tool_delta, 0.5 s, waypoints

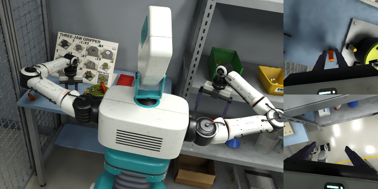R 448 787 997, 0 100 0, 88 0 -47, 128. L -311 946 1220, 0 100 0, 97 0 26, 38. Base. Camera 969, 7 58 81, 99 -12 0

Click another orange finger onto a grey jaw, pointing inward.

R500500500 L500500500500500500462 B500500500
